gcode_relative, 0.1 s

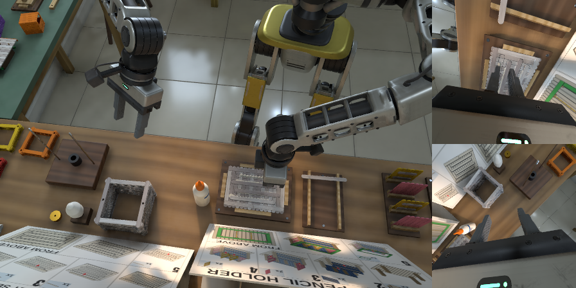R 510 -297 205, 38 -20 -90, -40 -92 4, 58. L 463 26 43, 1 0 -100, 98 21 1, 18. Base. Camera 809 28 807, -45 -19 -87, -34 94 -3

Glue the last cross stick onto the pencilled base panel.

T2 G91 G1 X-8.3 Y17.9 Z4.4 A0.0 B0.1 C0.2 S18.3
